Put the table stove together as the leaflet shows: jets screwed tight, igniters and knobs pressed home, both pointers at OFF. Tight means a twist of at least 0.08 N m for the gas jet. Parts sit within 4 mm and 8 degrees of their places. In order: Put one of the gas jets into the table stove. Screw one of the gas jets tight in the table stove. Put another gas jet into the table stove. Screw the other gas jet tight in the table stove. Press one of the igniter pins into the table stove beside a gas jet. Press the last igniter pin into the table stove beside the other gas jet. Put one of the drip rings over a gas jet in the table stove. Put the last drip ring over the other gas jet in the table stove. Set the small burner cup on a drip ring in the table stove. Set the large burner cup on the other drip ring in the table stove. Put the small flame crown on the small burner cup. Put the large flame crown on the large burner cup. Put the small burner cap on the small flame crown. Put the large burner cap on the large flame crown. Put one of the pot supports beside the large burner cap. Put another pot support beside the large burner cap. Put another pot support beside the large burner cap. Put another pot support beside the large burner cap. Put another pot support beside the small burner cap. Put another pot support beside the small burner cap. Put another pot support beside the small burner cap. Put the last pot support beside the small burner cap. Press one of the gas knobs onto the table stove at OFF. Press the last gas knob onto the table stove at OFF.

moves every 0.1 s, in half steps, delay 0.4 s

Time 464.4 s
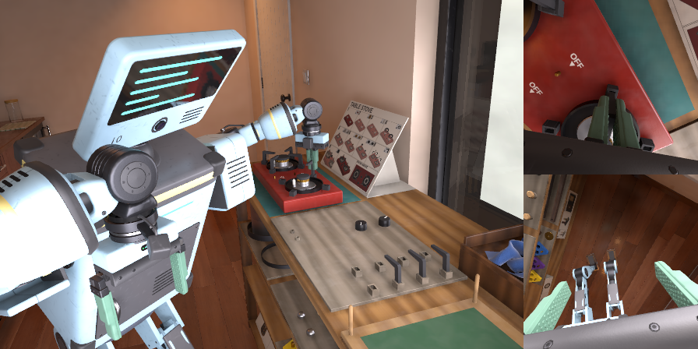C519 R451593376500600500437500422110e394557328 L539620601500600500586500448008e467587588

L499506498
L499506498
L499508498
L497508499
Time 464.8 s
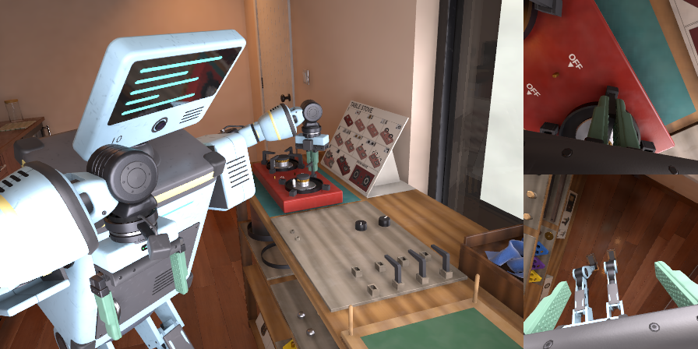C519 R451593376500600500437500422110e394557328 L539622601500600500586500448008e466588588

L497508497
L497506497
L499500498
hold
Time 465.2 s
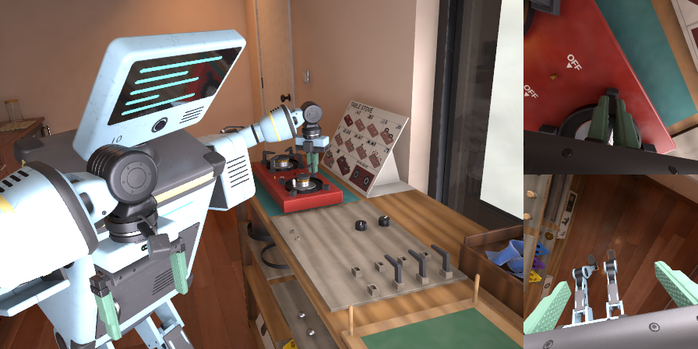C519 R451593376500600500437500422110e394557328 L539624601500600500586500448008e466589588

hold
hold
hold
hold
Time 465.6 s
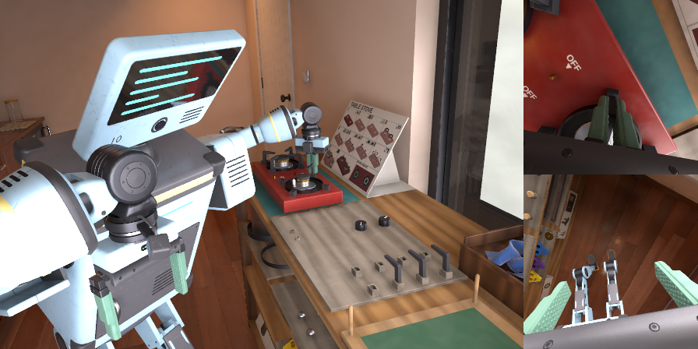C519 R451593376500600500437500422110e394557328 L539624601500600500586500448008e466589588

L497500499500500500516
hold
hold
L500500500498500501500
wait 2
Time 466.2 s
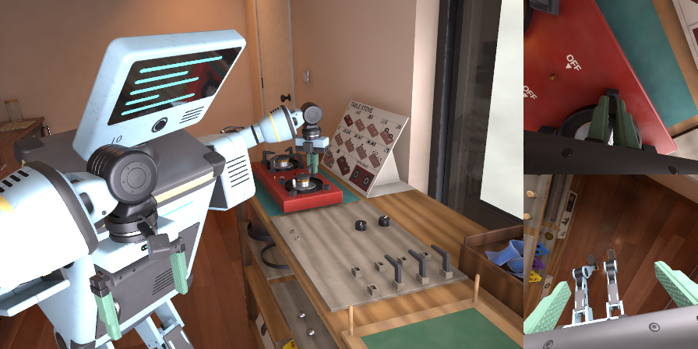C519 R451593376500600500437500422110e394557328 L539624601500600501585500448020e466589588

L500480500
L501456497500502500500
L504432488500506500500
L509420471500512500500
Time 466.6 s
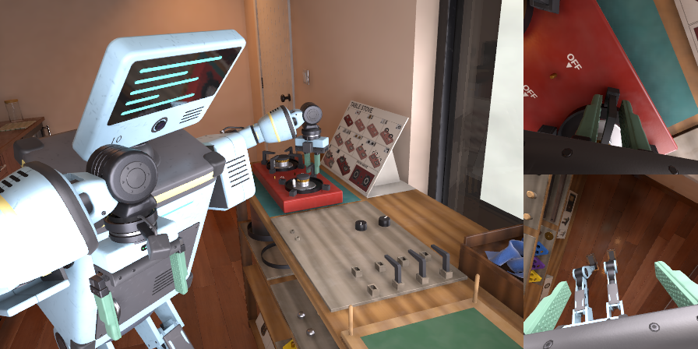C519 R451593376500600500437500422110e394557328 L539624601500600500585500448024e466589588

L512434445500524500500
L515460423500534500500
L516482414500538500500
L518494413500540500500e520498497
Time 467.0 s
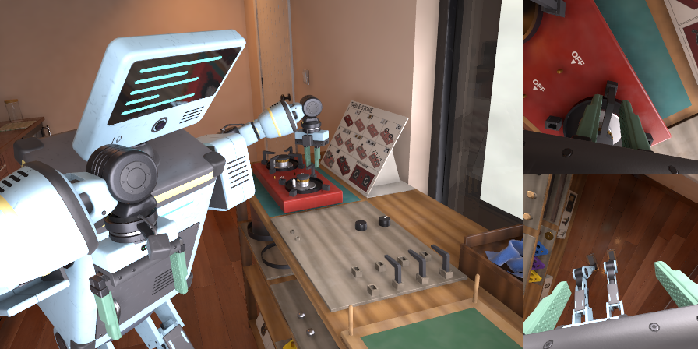C519 R451593376500600500437500422110e394557328 L539613599500600500584500446024e469585588

L516502414500540500500
L513504412499538498500
L513502411499538498500
L512502409500538500500
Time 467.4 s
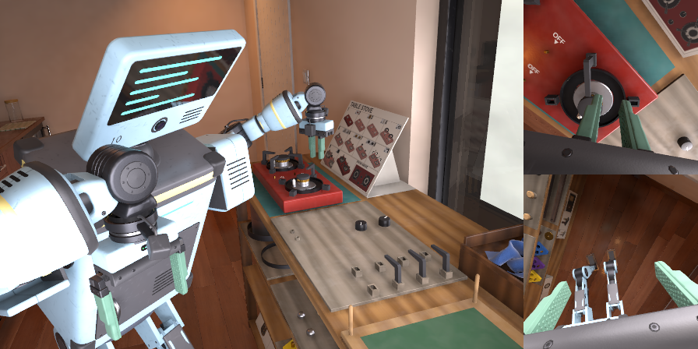C519 R451593376500600500437500422110e394558328 L543605583500600500568500427024e474584587

L514502408500538500500
L517504411499540498500
L518504413499540498500e547492488
L516504414499538498500
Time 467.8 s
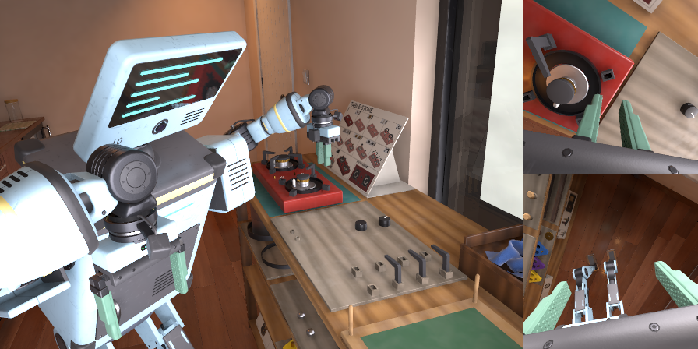C519 R451593376500600500437500423110e394558328 L545606564501600501544500410024e480584586

L515502412499538498500
L513500412500538500500e563506475
L516500414500538500500
L518502413499538498500
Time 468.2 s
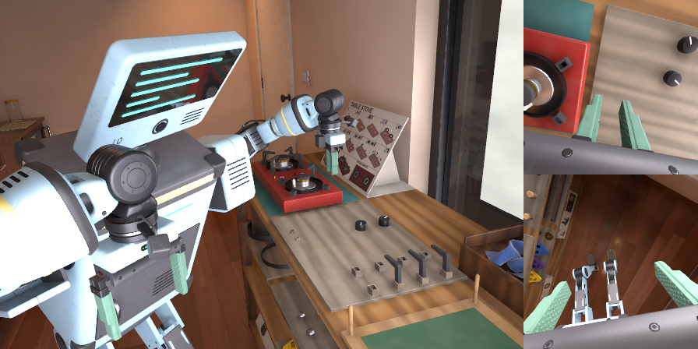C519 R451593376500600500437500422110e394557328 L549606545503600500516500401024e491583583

L515504412497538499500
L515502410497540499500
L516502409499540498500
L519502410499538498500
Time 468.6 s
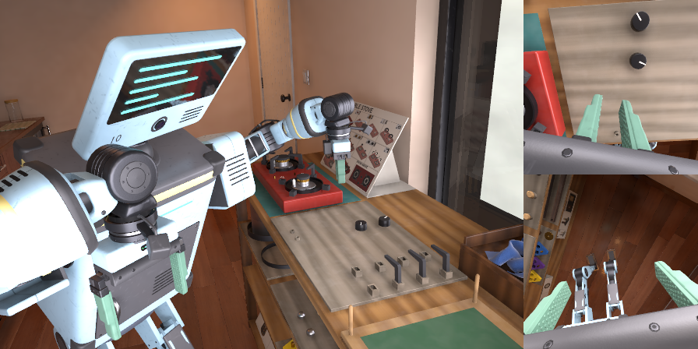C519 R451593376500600500437500422110e394557328 L552607526503600500488500401024e504583577

L518502413499538498500
L515504412497538499500
L515504412497538499500
Re501500502 L516504414499538498500e548476443
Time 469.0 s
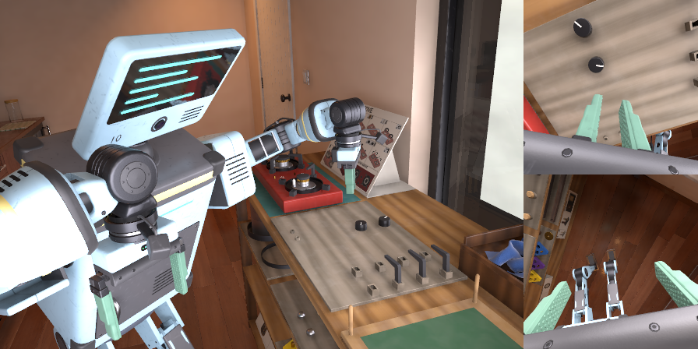C519 R451593376500600500437500422110e394557328 L556607507504600498459500409024e518580567

L516504414499538498500
L516502414497538499500
L518504415498540501500e536472434
L520502414497540499500
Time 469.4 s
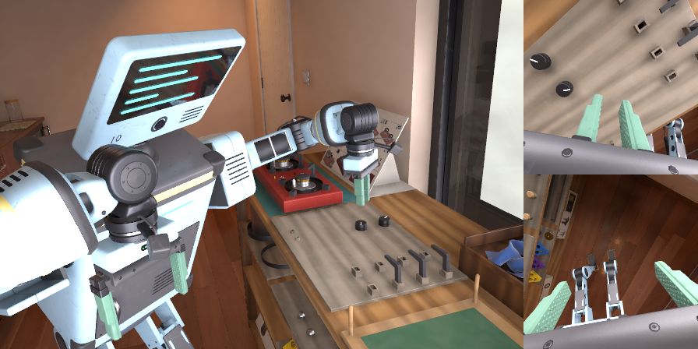C519 R451593376500600500437500422110e394557328 L559608488504600496435500424024e529576555

L518498413497538499500
L514502414499538498500
L514516419499536498500
L512534428497530499500
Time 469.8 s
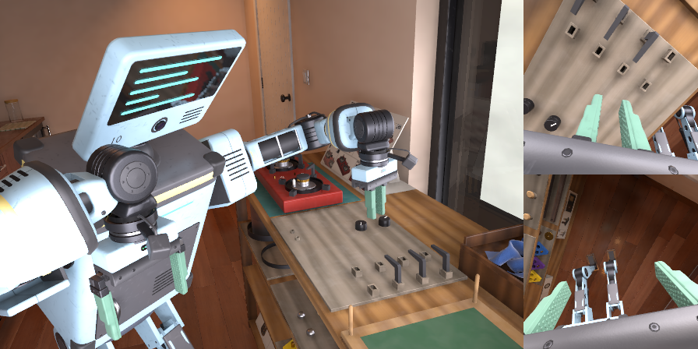C519 R451593376500600500437500422110e394557328 L563609469503600495416499446024e537570541

L509554454497518499500
L505564483497508499500
L499554498
L498534501
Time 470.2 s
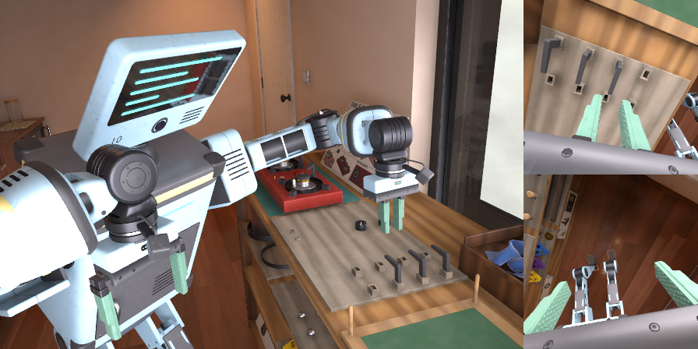C519 R451593376500600500437500423110e394557328 L566611451502600494404500471024e542568526

L499514498
L499504498
hold
hold
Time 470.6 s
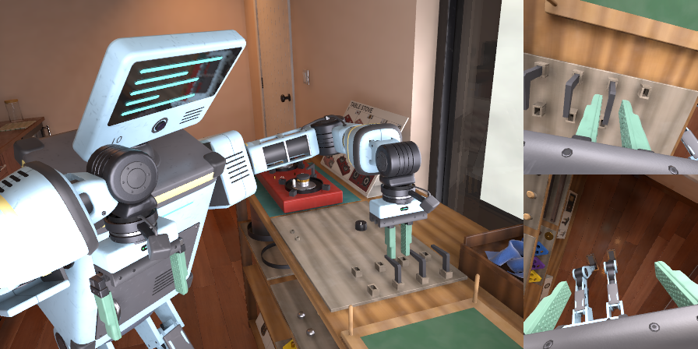C519 R451593376500600500437500422110e394557328 L567622447501600492403500477024e543571525

L500504500
L501510497
L501520496
L499526496
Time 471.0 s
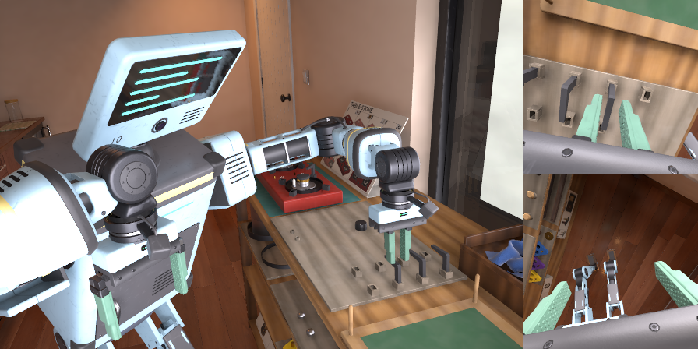C519 R451593376500600500437500422110e394557328 L567624447502600492403500477024e543571525

L499532496e501494497
L501532496
L501526497
L502522499
